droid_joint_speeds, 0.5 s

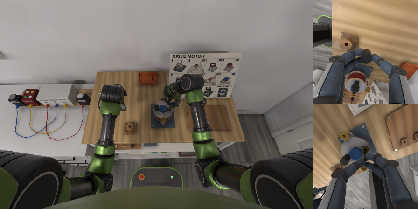R joints -12 4 113 33 -93 130, 481 -75 1038, 0 0 -100, -33 -94 0, 0, tips 0 -9 145, 12 8 147, -12 4 145. L joints -8 -5 120 -12 -77 -163, 480 188 1022, 0 0 -100, 98 18 0, 18, tips 0 21 145, 12 -14 147, -12 -14 146. Torso joints 769. Base. Head 0 62. Camera 97 0 1756, 47 0 -88, 0 -100 0

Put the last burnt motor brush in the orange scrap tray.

[-0.09, 0.15, -0.16, -0.05, 0.15, -0.09, 1.00, 0.000, 0.000, 0.000, 0.000, 0.000, 0.000, 0.000, 0.000, 0.000, 0.00, 0.00, 0.00, 0.00, 0.00, 0.00, 0.98, 0.000, 0.000, 0.000, 0.000, 0.000, 0.000, 0.000, 0.000, 0.000, 0.000, 0.000, 0.000, 0.000, 0.00, 0.00]
